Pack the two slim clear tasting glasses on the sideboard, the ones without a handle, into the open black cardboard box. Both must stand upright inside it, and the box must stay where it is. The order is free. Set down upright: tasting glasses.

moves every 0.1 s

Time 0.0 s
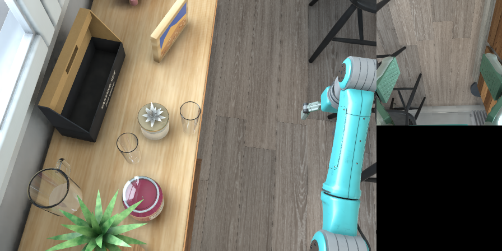C566 R599727353500600500401500514096

R500499499
R496497498502499500500
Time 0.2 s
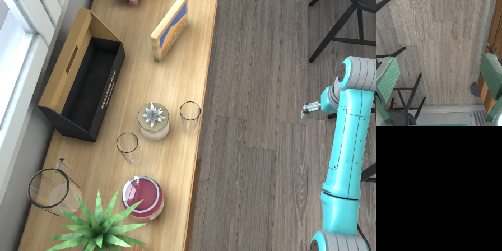C566 R599727353500600500401500514096

R489494497505497501500
R480491496508494502500
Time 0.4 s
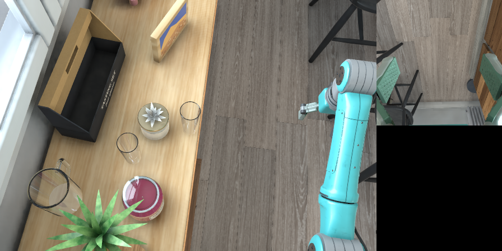C566 R596726353499600505401499511096

R472488496511492503500
R466485495513491503500
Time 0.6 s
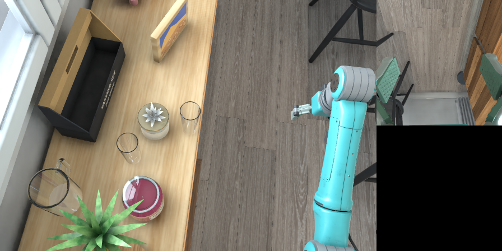C566 R591724352497599511400497506096

R464484494514491503500
R462484493515490503500
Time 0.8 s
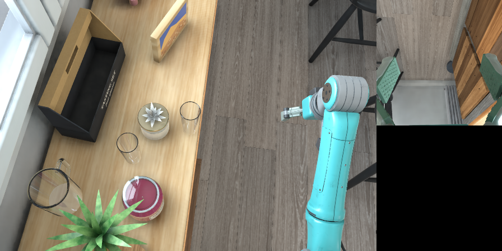C566 R581720351494597524400494497096

R461483493515490504500
R459482493514490504500
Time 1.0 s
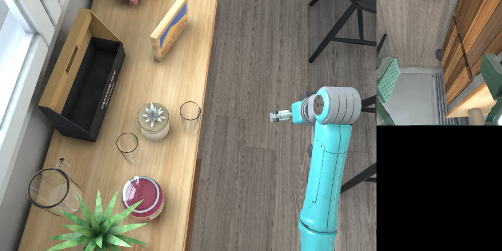C566 R574717350490594532401493490096

R458482493514490503500
R456482493515490503500
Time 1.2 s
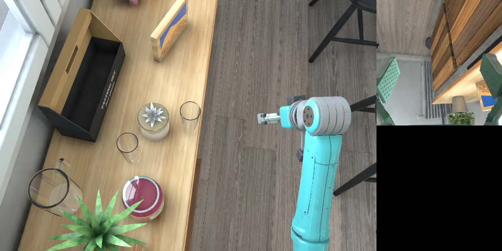C566 R562712349485589543402493480096

R455481493515490504500
R454480492514490504500
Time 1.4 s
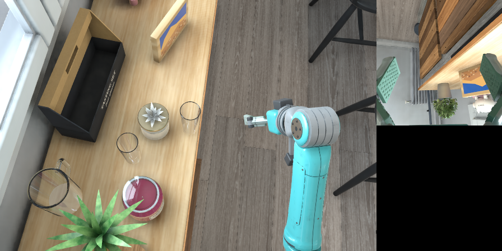C566 R552708348479583552404493472096

R453479491514490504500
R452480492513491503500
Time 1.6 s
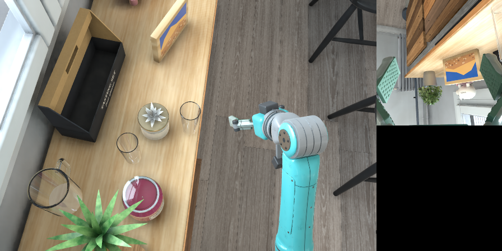C566 R544705347475579557406494466096

R451482493512492503500
R450485494511492503500
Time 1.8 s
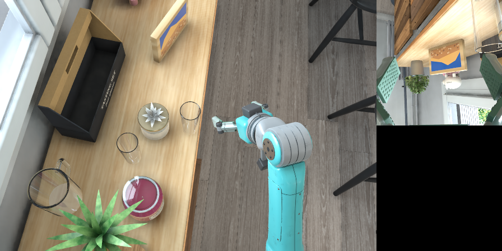C566 R531700345469571563409497459096

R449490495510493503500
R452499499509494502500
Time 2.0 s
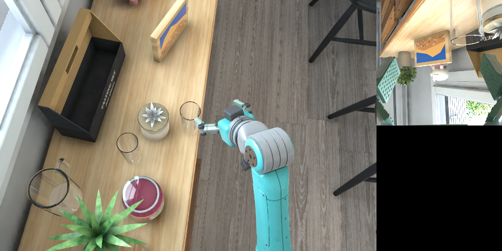C566 R522699345466568565411498455096

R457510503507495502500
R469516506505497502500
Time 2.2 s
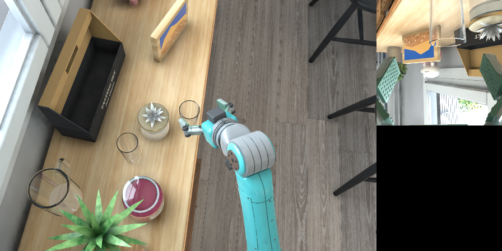C566 R513701346463564567412500452096

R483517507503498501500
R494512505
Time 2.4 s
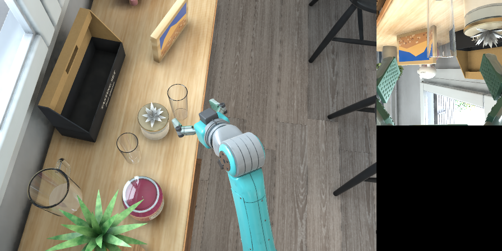C566 R508705348461562568413500450096

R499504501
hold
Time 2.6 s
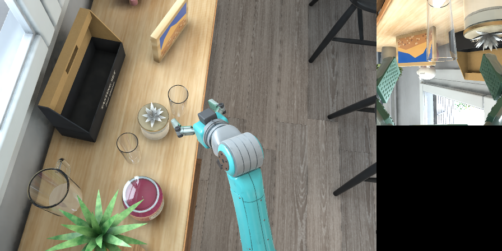C566 R508706348461562568413500450096

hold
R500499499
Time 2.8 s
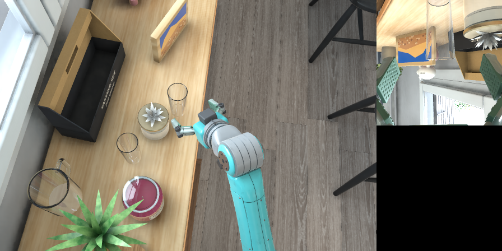C566 R508706348461562568413500450096

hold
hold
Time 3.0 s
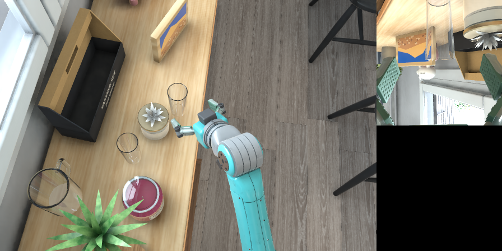C566 R508707348461562568413500450096

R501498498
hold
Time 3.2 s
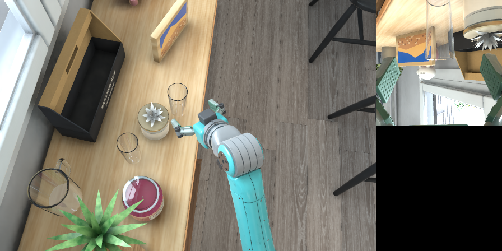C566 R508706348461562568413500450096

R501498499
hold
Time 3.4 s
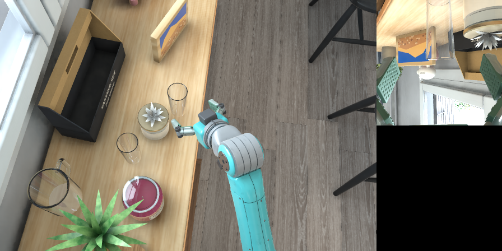C566 R508706348461562568413500450096

hold
R499498502500497500500
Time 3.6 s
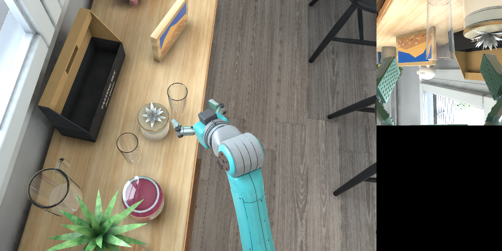C566 R508706348460562568414500450096

R498498505500493500500
R497498508500489500500
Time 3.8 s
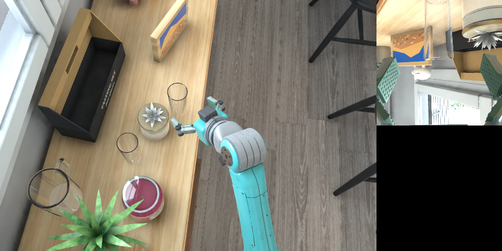C566 R507706350456562565417500444096

R496499510500486501500
R495499512500484501500
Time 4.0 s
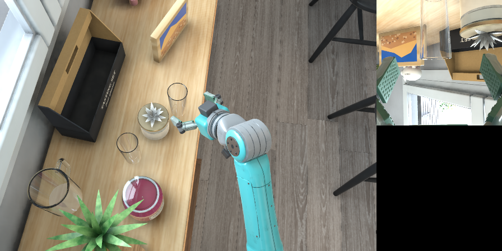C566 R506707353449562560424500435096

R495498513500484500500
R495498512500483500500
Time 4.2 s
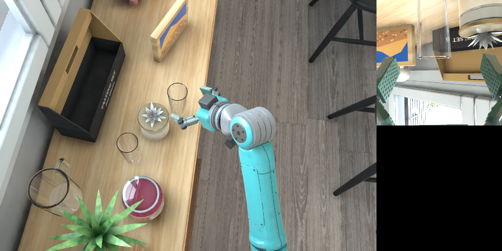C566 R505706356442562553433500426096

R496499512500483500500
R496498512500483500500
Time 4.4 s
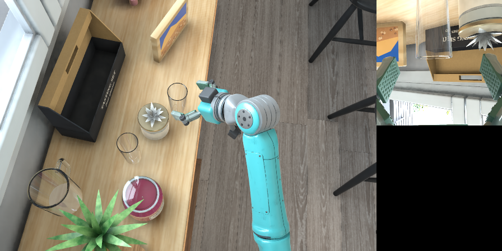C566 R504707358437562547440500420096

R495498512500483500500
R496498512500485501500
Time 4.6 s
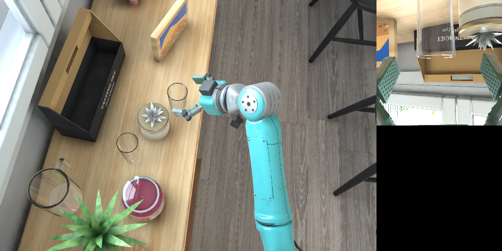C566 R503706362430562536454500411096

R496498510500486501500
R498498507501489500500
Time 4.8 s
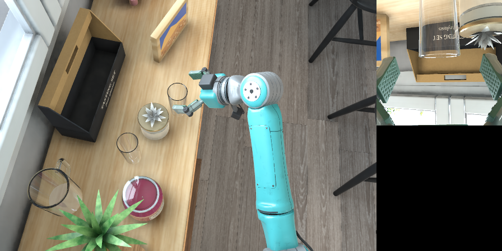C566 R502706364427561529463500407096

R499498504501493500500
R500498502500497500500
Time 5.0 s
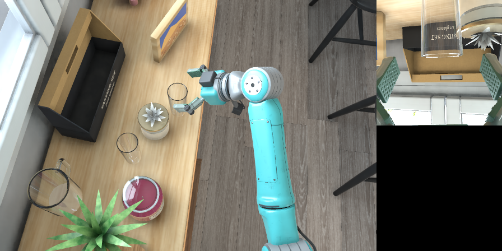C566 R502706365425561527466500406096

R500498500500499500500
hold
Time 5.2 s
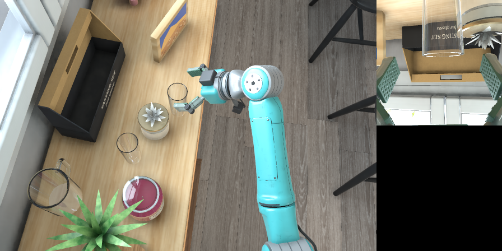C566 R502706365425561526467500406096

hold
R495505500
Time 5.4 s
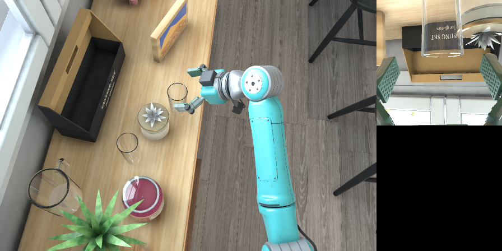C566 R502707365425561526467500406096

R490511501
R488512501500500499500
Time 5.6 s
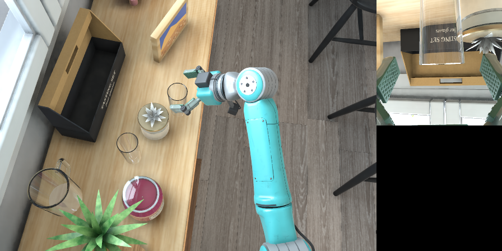C566 R499710365425561526467500405096

R490510500
R494506500
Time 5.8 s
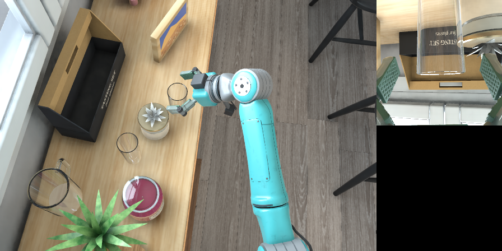C566 R497712366426562526467500405096

hold
hold
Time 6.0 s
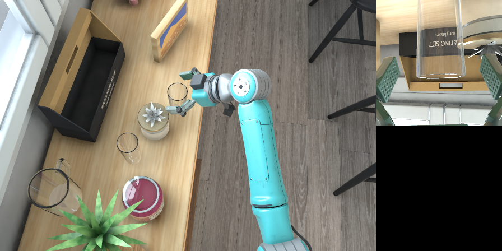C566 R497712366426562526467500406096

R501498498500500500460
R500498498500500500460
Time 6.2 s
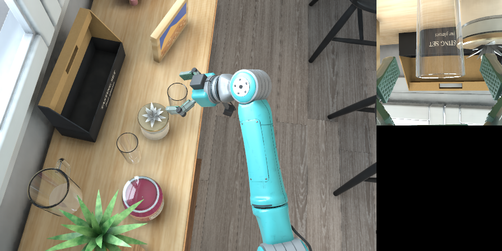C566 R497712366426562526467500406096

R500498499500500500460
hold
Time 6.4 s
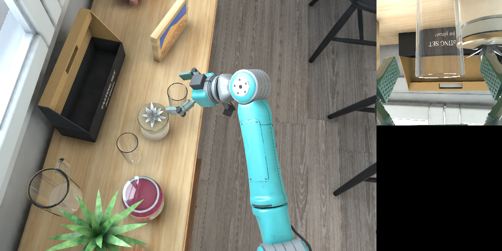C566 R496712366426562526467500406096

hold
R501499499500500500460
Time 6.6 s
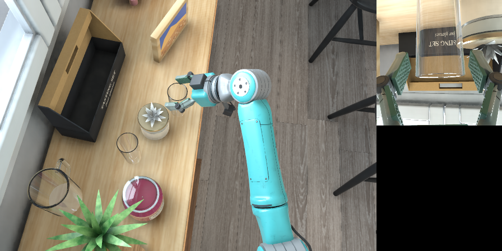C566 R497712366426562526467500406063

R501499499500500500470
hold
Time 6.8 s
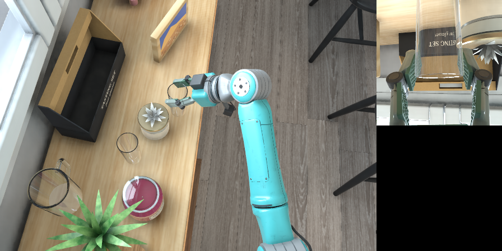C566 R497712366426562526467500405051

hold
hold
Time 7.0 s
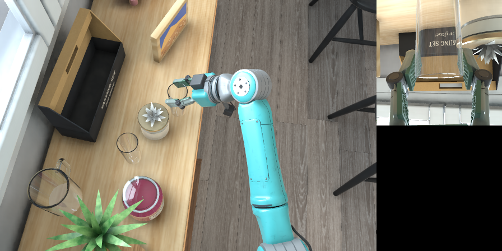C566 R497712366426562526467500405051

R500488499
R500476499500501500500
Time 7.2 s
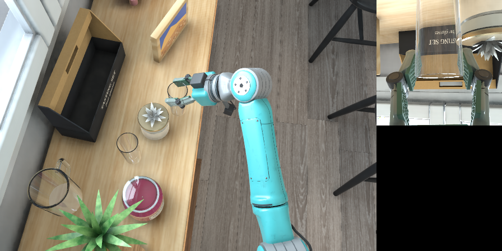C566 R497709366426562526467500406051

R500464499500502500500
R500460499500504500500
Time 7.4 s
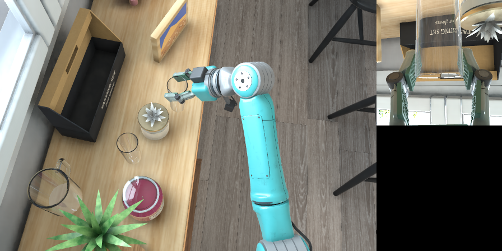C566 R497702366426562527465500406051

R500464499500505500500
R500475500500505501500
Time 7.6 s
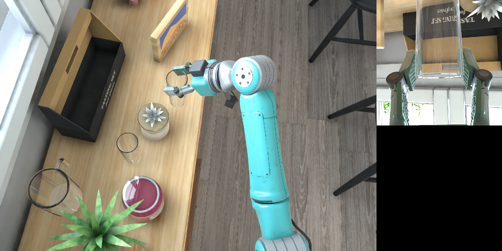C566 R497695366428562530461500408051

R501487500
R501495499
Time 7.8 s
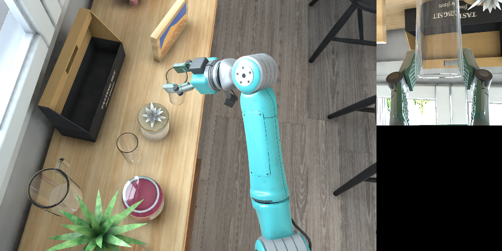C566 R497693366428562531460499408051

hold
hold
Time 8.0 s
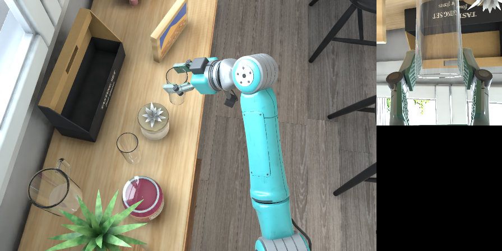C566 R497693366428561531460499408051

R496489500500503500500
R489481502500506500500
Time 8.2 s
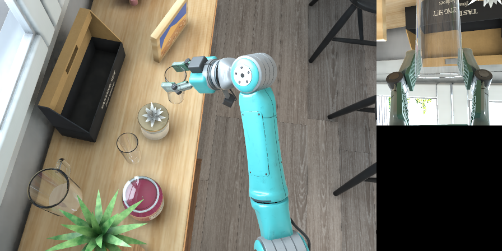C566 R496692366428561532458499409051

R476479506501509499500
R463483510501511500500
